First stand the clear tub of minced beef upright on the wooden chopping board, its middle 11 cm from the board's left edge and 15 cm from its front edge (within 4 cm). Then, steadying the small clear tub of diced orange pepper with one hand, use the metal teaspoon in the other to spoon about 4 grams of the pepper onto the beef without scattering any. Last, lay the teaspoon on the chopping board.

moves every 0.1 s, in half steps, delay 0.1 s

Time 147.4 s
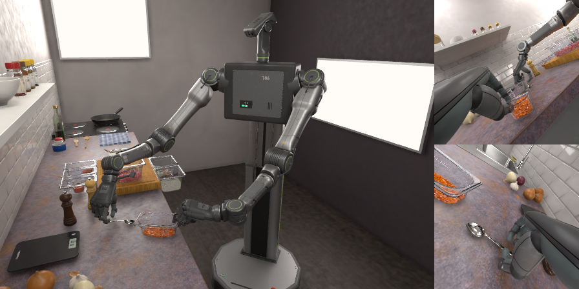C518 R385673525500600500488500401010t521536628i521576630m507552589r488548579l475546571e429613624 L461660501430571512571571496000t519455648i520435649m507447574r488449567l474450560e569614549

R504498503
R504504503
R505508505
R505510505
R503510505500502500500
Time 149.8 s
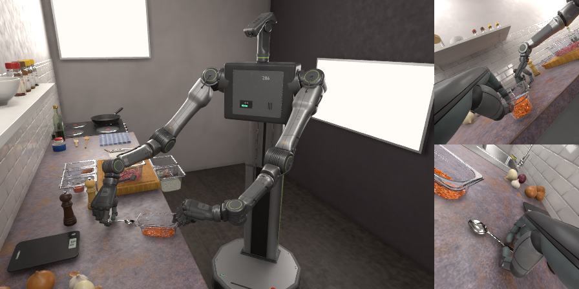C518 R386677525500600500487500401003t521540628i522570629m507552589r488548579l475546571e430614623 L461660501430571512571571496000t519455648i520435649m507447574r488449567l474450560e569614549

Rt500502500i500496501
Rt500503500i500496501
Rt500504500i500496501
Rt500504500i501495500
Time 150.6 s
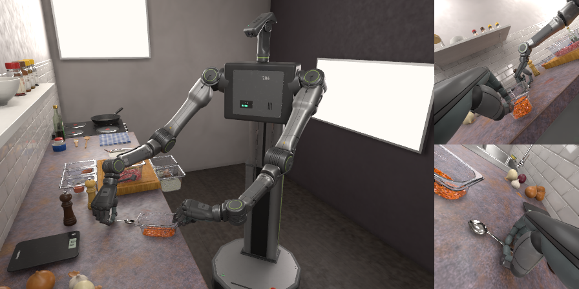C518 R386677525500600500487500401000t521543628i522564629m507552587r488548577l475547569e430614623 L461660501430571512571571496000t519455648i520435649m507447574r488449567l474450560e569614549

Rm500500496r500500496l501500497
Ri500497499m500500496r500500497l500500497
Rt500503499m500500496r500500497l500500497
Rm500500496r500500497l500501497
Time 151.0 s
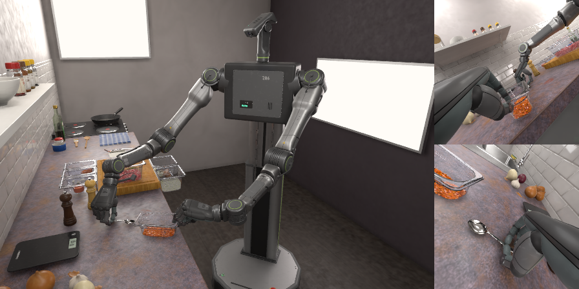C518 R386677525500600500487500401000t521544627i523564629m508552581r489547573l475547566e430614623 L461660501430571512571571496000t519455648i520435649m507447574r488449567l474450560e569614549

hold
Rm500501497r499501498l500501498
hold
R504496503
R504490503m500500499r500502499l500501499
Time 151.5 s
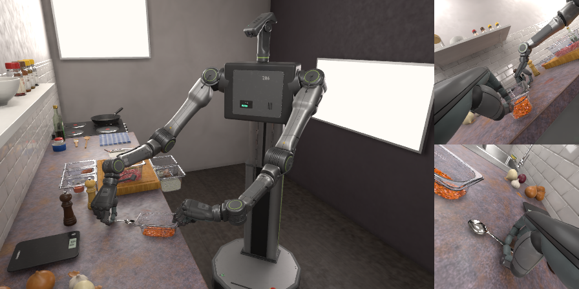C518 R386677525500600500487500401000t521544627i522564629m508553577r488548570l474548563e430614623 L461660501430571512571571496000t519455648i520435649m507447574r488449567l474450560e569614549

R504482503
R502474500
R502470500
R502470500
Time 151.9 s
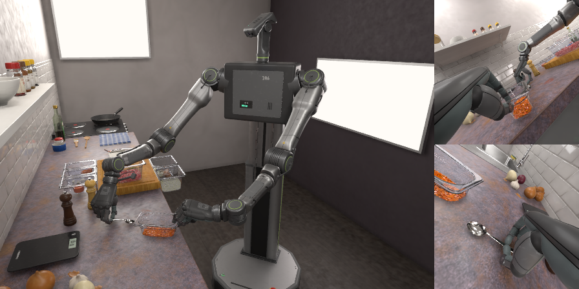C518 R386674525500600500487500401000t521544627i523563629m508553577r488550569l474549562e429614624 L461660501430571512571571496000t519455648i520435649m507447574r488449567l474450560e569614549

R504470503
R502464500
R502460502
R502458500
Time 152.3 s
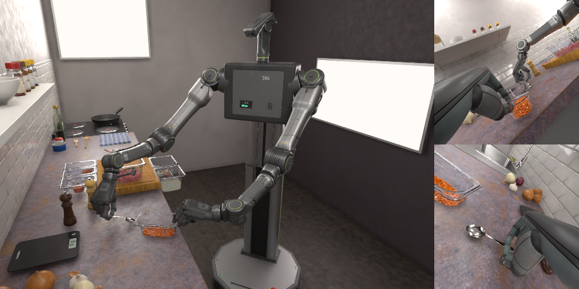C518 R386670525500600500487500401000t521544627i523563629m508553577r488550569l474549562e428613625 L461660501430571512571571496000t519455648i520435649m507447574r488449567l474450560e569614549

R504462501
R504472501
hold
hold
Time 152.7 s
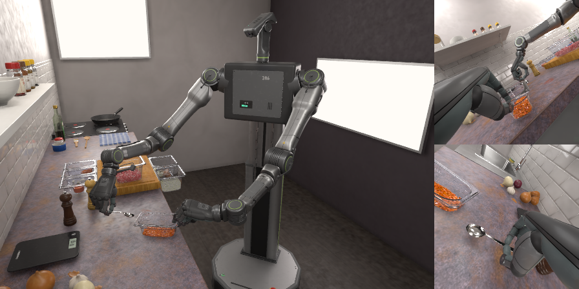C518 R386665525500600500487500401000t521544627i523563629m508553577r488550569l474549562e427613626 L461660501430571512571571496000t519455648i520435649m507447574r488449567l474450560e569614549

hold
hold
R506482501503500505500
R508464501507500509500
R512440498510502516500
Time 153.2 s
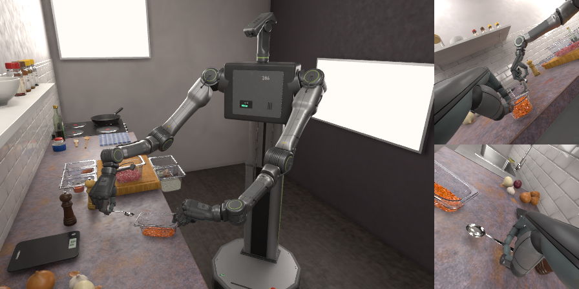C518 R386663525498600501487501401000t521544627i523563629m508553577r488550569l474549562e427612625 L461660501430571512571571496000t519455648i520435649m507447574r488449567l474450560e569614549

R517422497513502522500
R526412490514504526500
R537412485515504533500
R550422477513504534500
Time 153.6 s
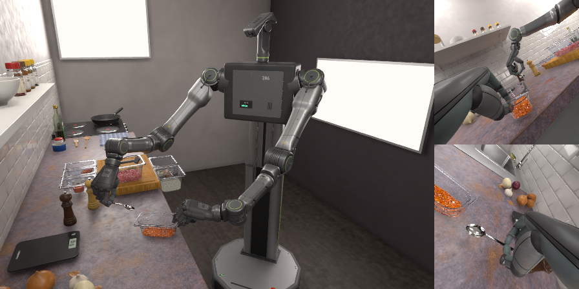C518 R388651524485599508485506401000t521544627i523563629m508553577r488550569l474549562e429613622 L461660501430571512571571496000t519455648i520435649m507447574r488449567l474450560e569614549

R561436471513504536500
R568448466512502538500
R575456463510502538500t501503499i500497499r500501499
R577462461510502540500
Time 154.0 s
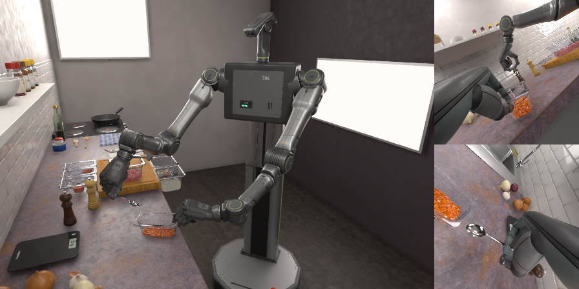C518 R398640519463592515481508402000t521544628i522563629m508553577r488550569l474549562e440617614 L461660501430571512571571496000t519455648i520435649m507447574r488449567l474450560e569614549

R577468461508502538500
R573476463509502536500
R568482466507502533500
R565490470505500531500
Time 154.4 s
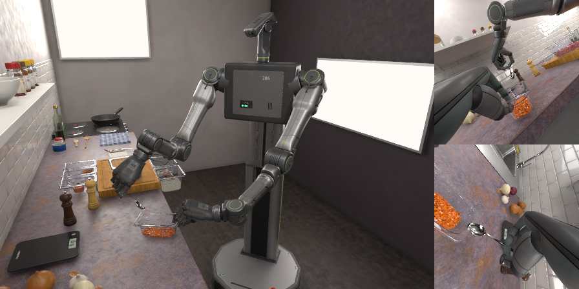C518 R407637514448583518479508403000t521544628i522563629m508553577r488551568l474549562e457621605 L461660501430571512571571496000t519455648i520435649m507447574r488449567l474450560e569614549

R563496471505500531500
R558498477504500527500
R550500479503500523500
R534498487
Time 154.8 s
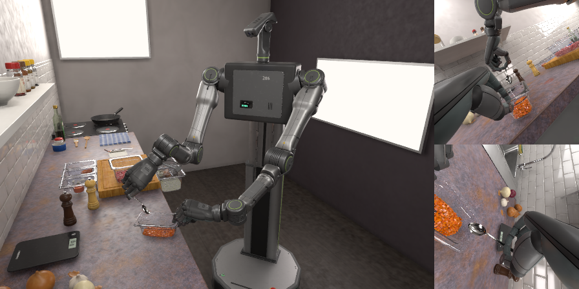C518 R416636509436574520477506403000t521544628i522563629m508553577r488551568l474549562e472624600 L461660501430571512571571496000t519455648i520435649m507447574r488449567l474450560e569614549

R519498495501500508500
hold
hold
hold
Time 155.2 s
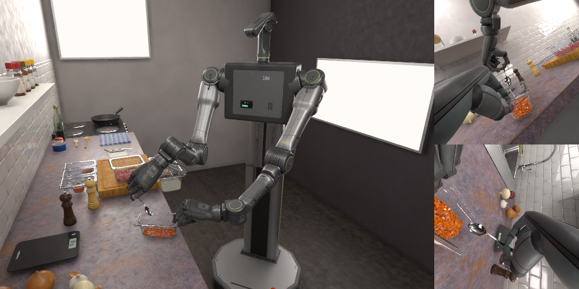C518 R418636508433572520477506403000t521544628i522563629m508553577r488551568l474549562e475624600 L461660501430571512571571496000t519455648i520435649m507447574r488449567l474450560e569614549

hold
hold
R502498502
R500498502
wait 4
R502514500502496500500
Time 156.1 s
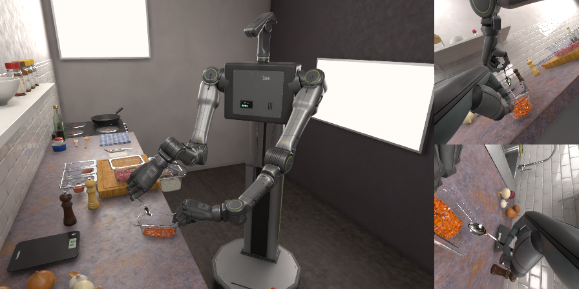C518 R417636508433572520477506403000t521544628i522563629m508553577r488551568l474549562e475624600 L461660501430571512571571496000t519455648i520435649m507447574r488449567l474450560e569614549

R502530500502494498500
R502548500504490499500
R502556500504490499500
R504558501506488499500
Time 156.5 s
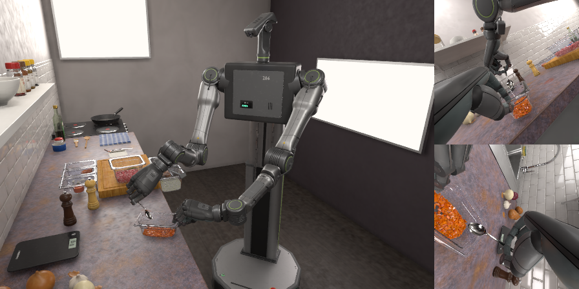C518 R417642508433572519481508402000t521544628i522563629m508553577r488551568l474549562e475626602 L461660501430571512571571496000t519455648i520435649m507447574r488449567l474450560e569614549

R504558501504490499500
R510548500503492496500
R514540500501496494500
R518530501499496492500
